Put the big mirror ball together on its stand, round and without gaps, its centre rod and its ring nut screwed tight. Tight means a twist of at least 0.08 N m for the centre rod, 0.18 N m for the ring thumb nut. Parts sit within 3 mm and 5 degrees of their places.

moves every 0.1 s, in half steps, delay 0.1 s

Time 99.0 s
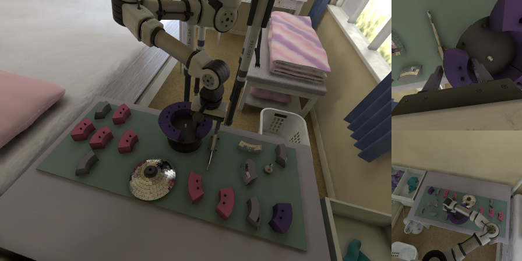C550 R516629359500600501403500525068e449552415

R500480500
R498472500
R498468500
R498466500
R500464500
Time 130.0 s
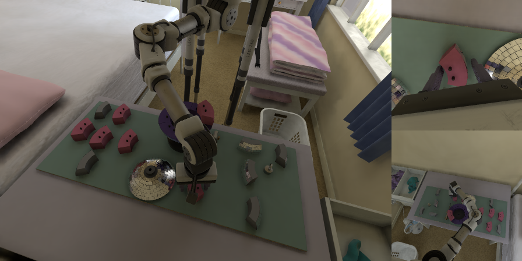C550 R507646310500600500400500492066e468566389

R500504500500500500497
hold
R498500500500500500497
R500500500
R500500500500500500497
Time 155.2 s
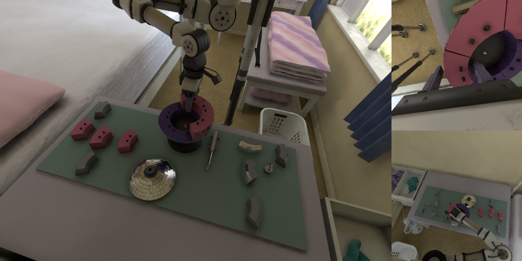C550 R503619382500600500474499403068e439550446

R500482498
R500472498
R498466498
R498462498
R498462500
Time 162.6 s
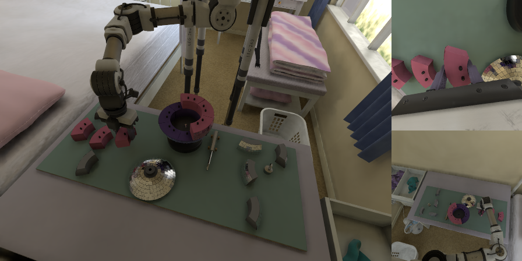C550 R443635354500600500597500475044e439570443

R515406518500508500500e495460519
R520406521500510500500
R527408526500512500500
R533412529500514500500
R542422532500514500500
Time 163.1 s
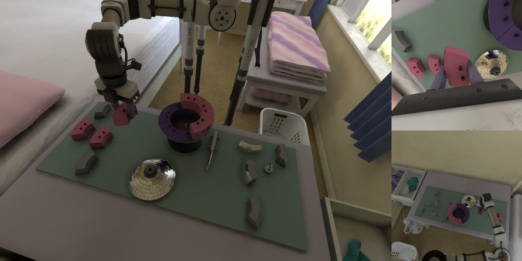C550 R448611359499600500594501467044e438559448

R553444540502520500500
R565468550502528498500
R572490557502534498500
R575498561502534500500
R575502563502532500500
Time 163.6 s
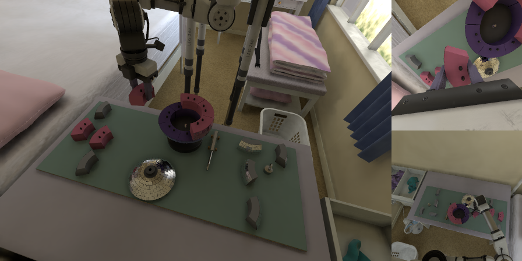C550 R463601371499600500585501447044e439551456

R573506561502532498500
R562526547500526498500
R550548530500520498500
R530552511
R514542500
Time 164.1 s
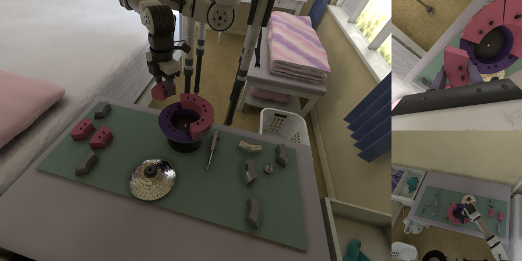C550 R479607382500600501571501429044e439551463

R511526492
R514518488
R516512485
R514508486
R510504488
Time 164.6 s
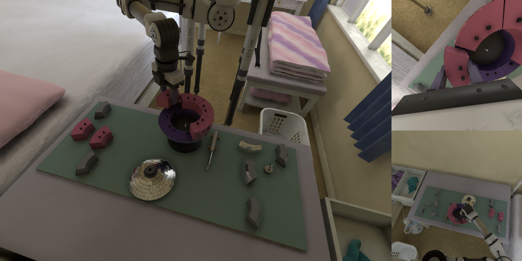C550 R482613380500600501571500429044e438554459

R509504490
R507504493
R505504493
R501504496
R500506500
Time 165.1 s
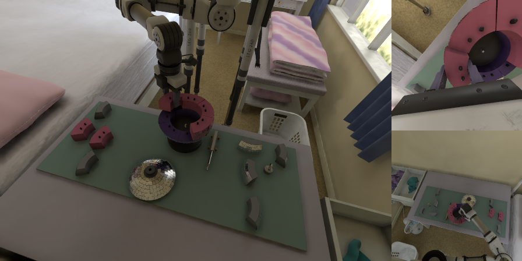C550 R484614378500600501571500429044e438555455

R500506502
R500506500
hold
hold
hold
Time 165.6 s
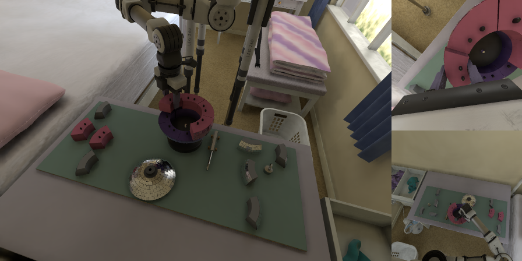C550 R484615378500600501571500429044e438555455

hold
R502500498500502500500
R501502496
R501504496
R500504500
R500504502
R500504502
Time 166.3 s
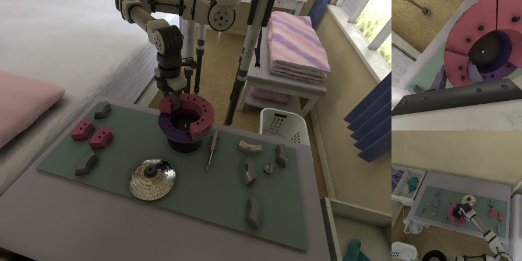C550 R484616377500600501570500429044e438556454

R500504500
R500506498
R500506498
R500506498
R500506500
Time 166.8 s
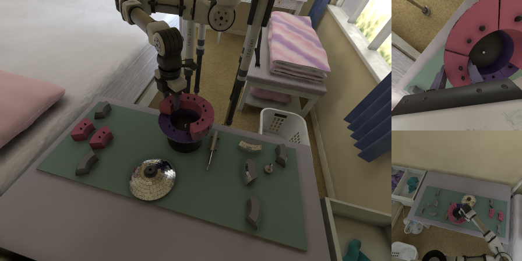C550 R484617377500600501570500429044e438556454

R500506500
R500504500
R502502500
R502502500
hold
R500504502
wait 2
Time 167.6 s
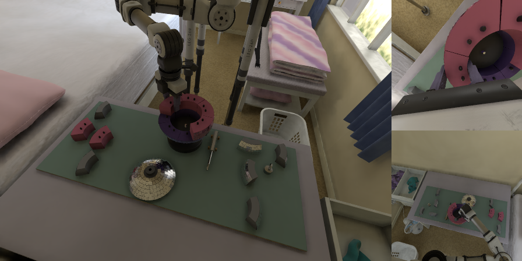C550 R484618377500600501570500429044e438557454

hold
hold
R500500500
hold
hold
hold
R500500500500500500524
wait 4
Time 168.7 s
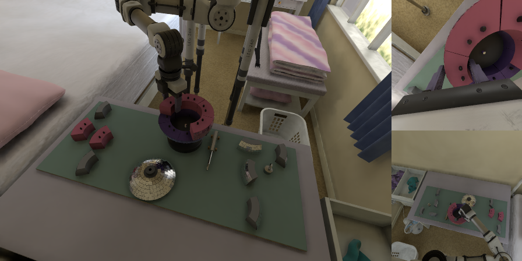C550 R484618377500600501570500429064e438557454

hold
R500498500
R500492498
R500482498
R500474498
R500468500
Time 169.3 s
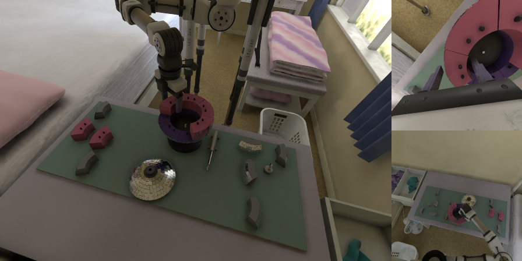C550 R484616377500600501570500429068e438556454

R500462500
R500460502
R500464502
R500472500
R500484500
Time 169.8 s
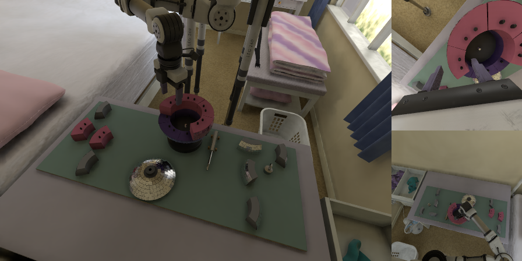C550 R484607377500600501570500429068e439551455

hold
hold
R493500497500510500500
R487500494500520500500
R476498492500530500500
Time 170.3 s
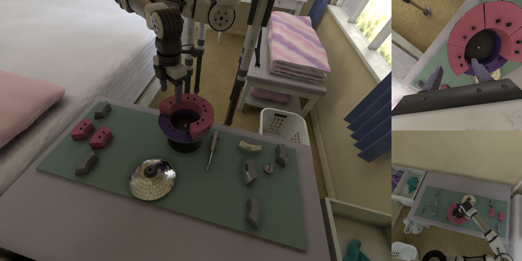C550 R484605377500600501567500426068e439550455

R470498491500536500504
R468496489500538502500
R468496491500540502500
R470496491500540502500
R468498491498540500505
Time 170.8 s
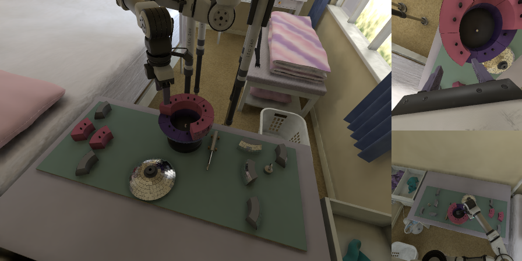C550 R476605374500600501540501408072e439548456

R468498489498538500500
R466498489500540500497
R470498489500540500500
R470498491500540500500
R472498490500538502500
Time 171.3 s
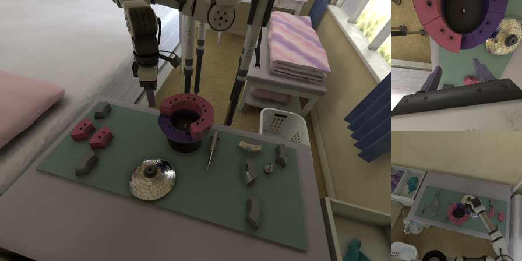C550 R468604372500600501507501400073e439547457

R472496492500538502500
R472498492500540502500
R470502493498540500500
R470508489498540500500
R466510487500538500504
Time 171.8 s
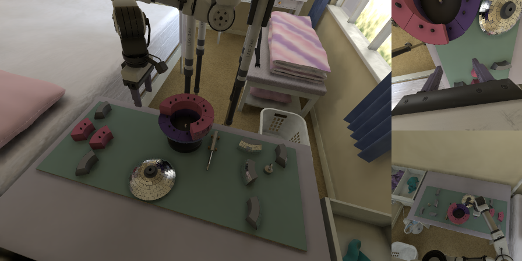C550 R461604370500600500472500404071e440545457

R466514487500538500500
R464516488500540500500
R464518488500540500500
R464518488500540500497
R464518488500538500500
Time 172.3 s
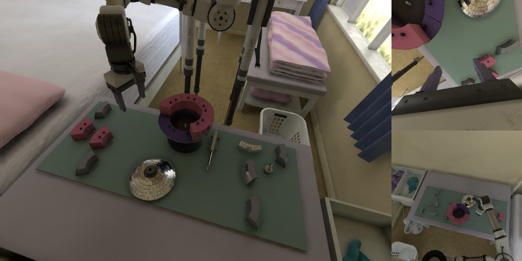C550 R452608367500600501441501419075e439546456

R462516488500538502500
R462516488500540502500
R462516488498540500500
R464518488498540500500
R464520490500538500500
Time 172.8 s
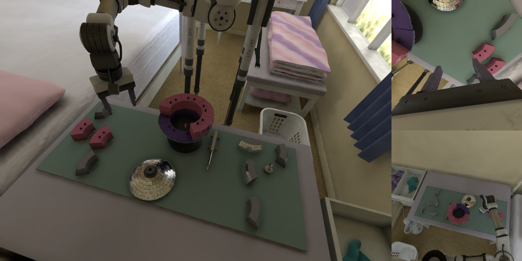C550 R442612364500600501417501444072e439547453

R466520489500538500500
R466518491500540500500
R466518491500540500500
R466520489500540502500
R466522487500538502500
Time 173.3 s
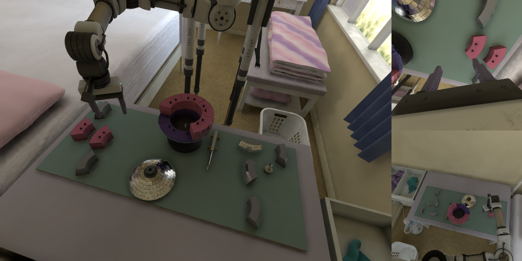C550 R434617361501600501403501476072e439549451

R466520487500540500500
R466518487500540500500
R466516489498540500500
R464518490498538502500
R462522492500538500500
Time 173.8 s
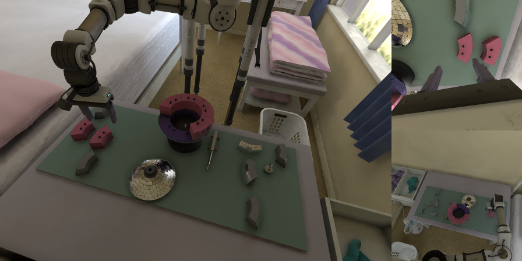C550 R425622358501600500401501510072e439552447

R466530491500536500500
R472540492500530500500
R483544495500518502500
R496544499
R500536500
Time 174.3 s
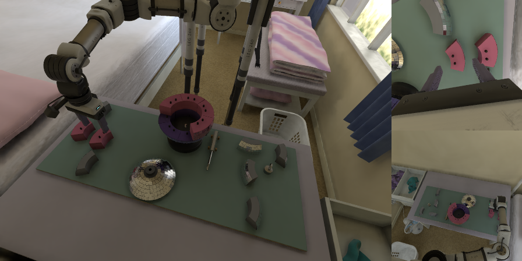C550 R418631356501600501406501534072e439557443

R500528500
R500526498
R500528500
R500530500
R498530500500500500497
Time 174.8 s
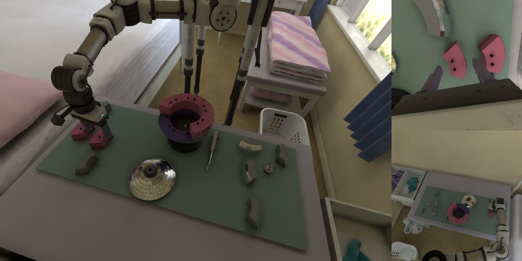C550 R418638357501600501406500534072e439561442

R500530500
R500530500e502524500
R500524500
R500520502
R500518502500500500497
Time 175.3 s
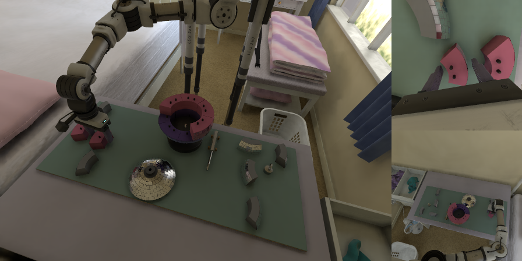C550 R418645356501600501406500534069e439565441

R498510502
R498504502500500500497
hold
R500500500500500500497
hold
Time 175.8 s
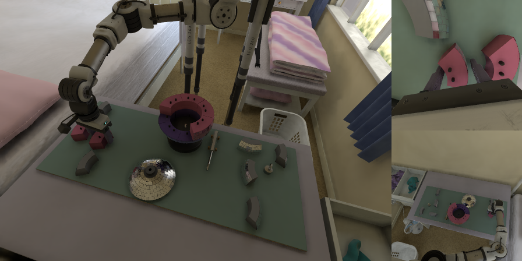C550 R418647357501600501406500534060e439567442

R500500500500500500497
hold
R500498500500500500497
hold
R500500500500500500497
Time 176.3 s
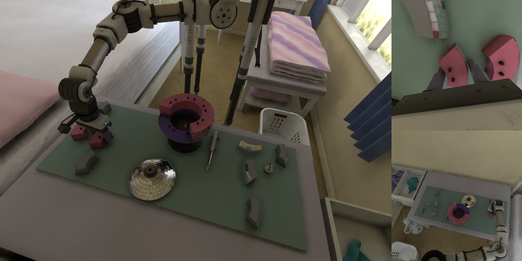C550 R418647357501600501406500534054e439567442

hold
R500500500500500500497
hold
R500500500500500500497
hold
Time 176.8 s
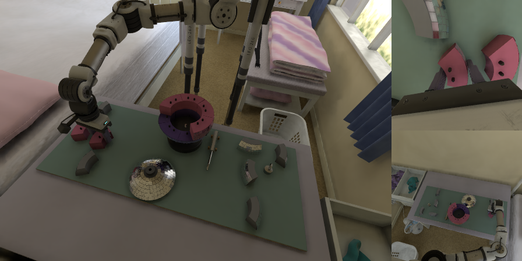C550 R418647357501600501406500534045e439567442

R500500500500500500497
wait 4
R500492500
R500480500
R500462500
R502448500
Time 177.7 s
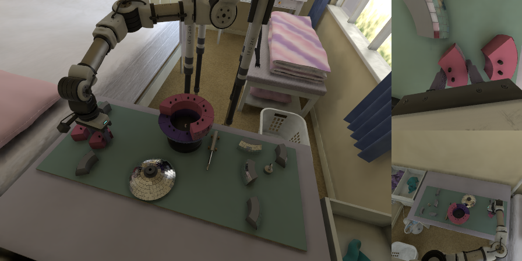C550 R418645357501600501406501534044e439566442

R510426500500498500500
R520412501500494500500
R537420502500482500500
R551440502500470500500
R563452500500462500500
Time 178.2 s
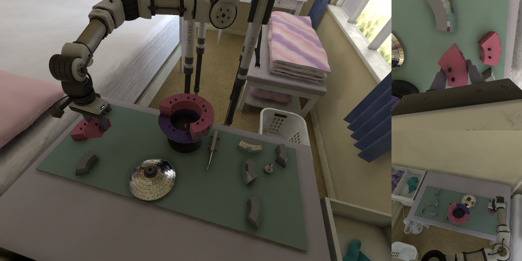C550 R422628357500600500404500529044e439556445

R571454499500462498500
R575454500500462498500
R573456500500462500500
R575456498500460500500
R579460497502462500500
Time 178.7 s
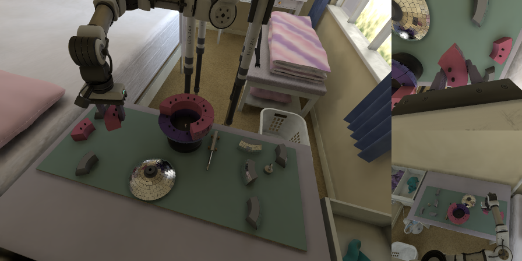C550 R439616357500600500400500496044e439549447

R585470496502470500500
R591484497502478498500
R596498504
R595506511
R577508510502500500500
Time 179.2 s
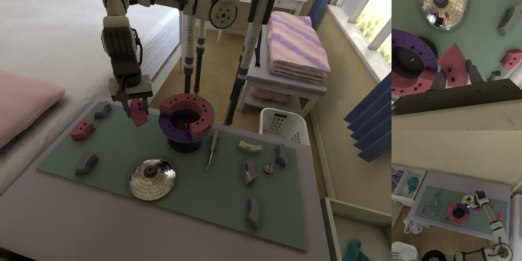C550 R461610357500600501404501473044e440545444

R556506505
R537506502e500508488
R527508504
R521510505
R519510505
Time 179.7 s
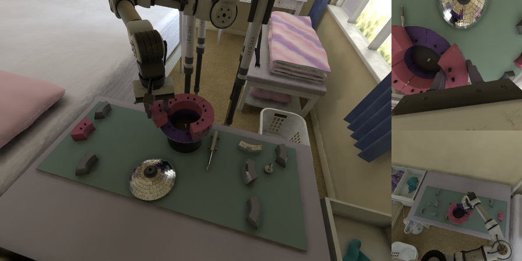C550 R475612358500600502404501473044e440545441

R517506503
R512504502
R508504501
R506504501
R504504501
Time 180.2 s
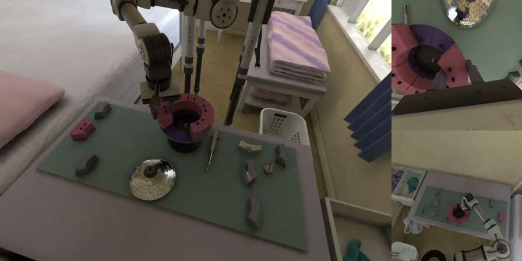C550 R479614359501600502404501473044e441546440

R502504502
R500506500
hold
hold
R500500500
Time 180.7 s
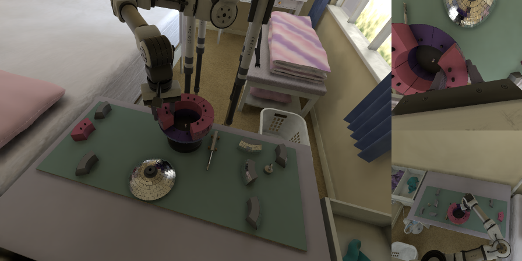C550 R479615359501600502404501473044e440546439

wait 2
R500502500
R500502498498500500500
R500504498
R500504498
R500506500
R500506500
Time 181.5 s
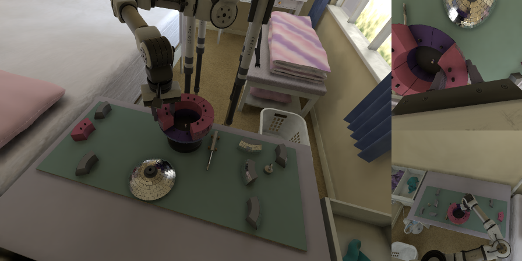C550 R479616359500600501404501473044e440547440

hold
R500504500
R498506498
R498506498
R498506498
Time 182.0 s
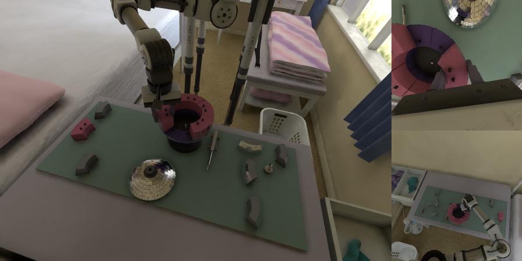C550 R479617359500600501404501473044e440547439

R500506500
R500506500
R500504500
R500504502
hold
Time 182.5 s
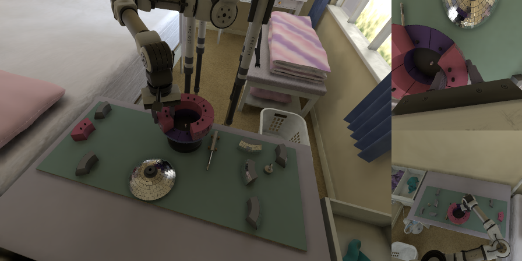C550 R479618359501600501404501473044e440548439

R500506502
hold
R500500500
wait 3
R500500500500500500497
hold
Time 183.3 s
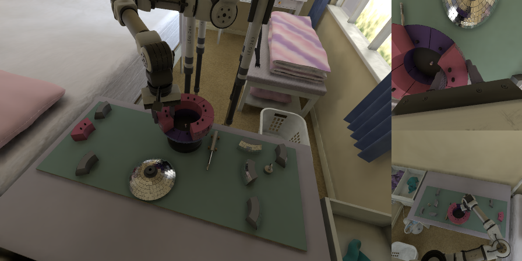C550 R479618359500600501404501473044e440548439

R500500500500500500524
hold
hold
hold
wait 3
R500494500
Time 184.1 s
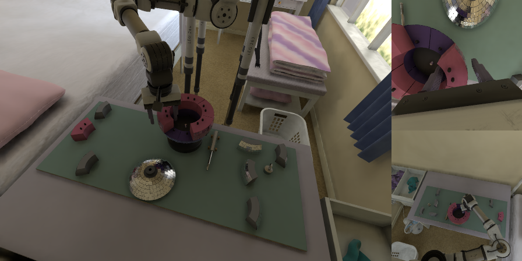C550 R479618359500600501404501473068e440548439

R500486500
R500476500
R498470500
R498464498
R500460500
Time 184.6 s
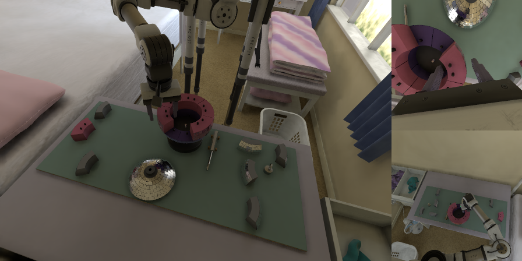C550 R479613359500600501404501473068e441546440

R500462500
R500466500
R500476500
hold
R500498500
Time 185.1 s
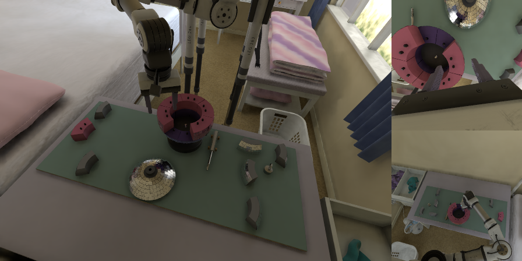C550 R479605359500600501404501473068e441541440

hold
hold
R476496502500504500504
R452492504498510500503
R426490506498516500500
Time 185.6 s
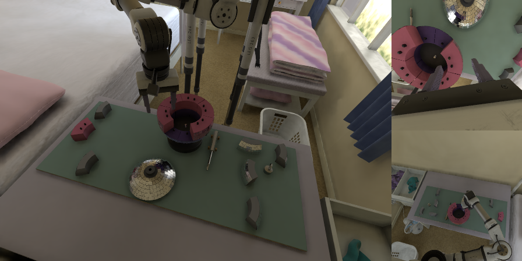C550 R476605359500600501403501475068e441541441

R414492508498520500504
R406502509500520502500
R404514508500520502500
R402522508500518500500
R402526510500518500500
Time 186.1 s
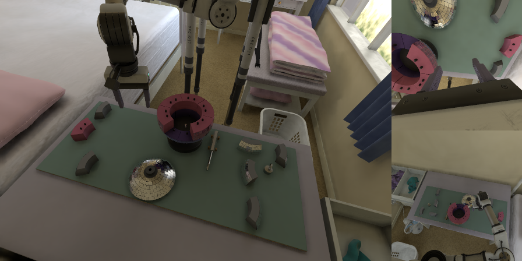C550 R454605361500600500400500491072e440542449

R403530512500516500500
R404536510500516502500
R406540505500518502500
R407540501498518500500
R405536503498518500500
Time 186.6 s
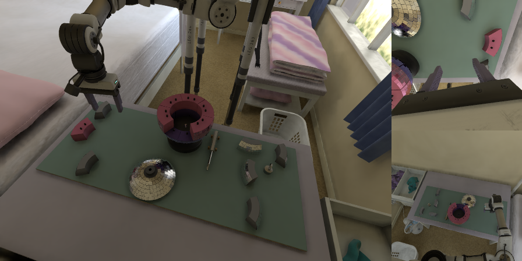C550 R430614363500600500400500506072e439547453

R402532506500518502500
R404530510500518502500
R406532509500516502500
R414544508500516500500
R428554506500514500500
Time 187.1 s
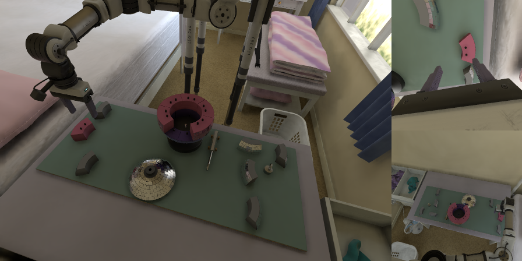C550 R406622365500600500402500521072e438553449

R456554501
R481544497
R497536496
R500528500
R500528502
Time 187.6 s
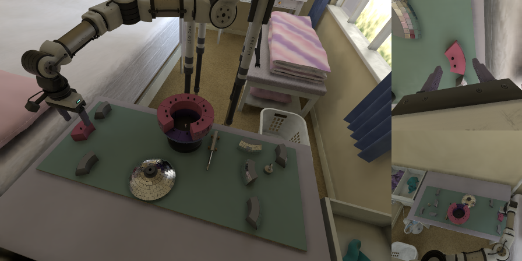C550 R398634365500600500403500526072e439561444

R500530502
R500530502
R500528502500500502497
R500528502
R500530500
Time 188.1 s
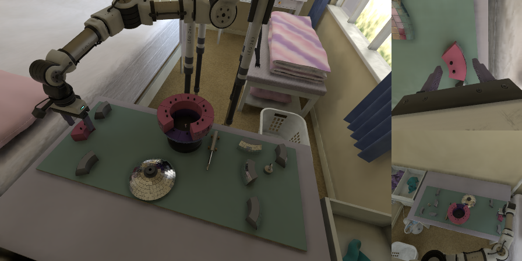C550 R398641366500600500403500526072e439564444

R498526498
R500520500500500500497
R500512500
R500508500500500500497
hold
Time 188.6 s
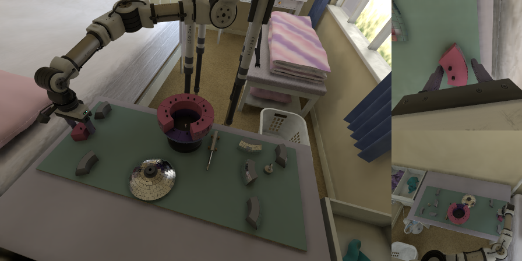C550 R397646366500600500403499526064e439567443

R500502500500500500497
hold
R500500500498500500497
hold
R500500500500500500497
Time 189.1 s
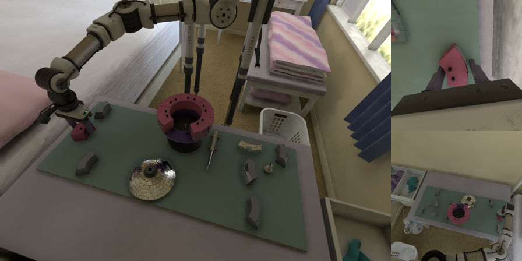C550 R397647366499600500403499526057e439567443

hold
R500500500500500500497
R500500500
R500500500500500500497
hold
